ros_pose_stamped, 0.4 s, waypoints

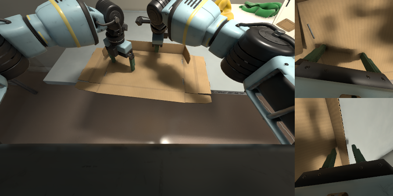R 735 -50 41, 42 -3 -91, 91 -6 42, 49. L 620 124 15, 0 0 -100, -50 -86 0, 110. Base. Head 0 60. Camera 211 0 385, 50 0 -87, 0 -100 0
right_pose: {position: {x: 0.7348, y: -0.0501, z: 0.0408}, orientation: {x: 0.715, y: 0.666, z: 0.144, w: 0.158}}
right_gripper: {position: 0.0491}
left_pose: {position: {x: 0.6203, y: 0.1236, z: 0.0149}, orientation: {x: 0.965, y: -0.261, z: 0.001, w: 0.000}}
left_gripper: {position: 0.1100}
base: {forward: 0.0000, left: 0.0000, turn_left: 0.000}
head: {pan: 0.002, tilt: 1.052}

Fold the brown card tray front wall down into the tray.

right_pose: {position: {x: 0.7332, y: -0.0489, z: 0.0766}, orientation: {x: 0.712, y: 0.668, z: 0.148, w: 0.158}}
right_gripper: {position: 0.0595}
left_pose: {position: {x: 0.6212, y: 0.1237, z: 0.0069}, orientation: {x: 0.965, y: -0.261, z: 0.001, w: 0.000}}
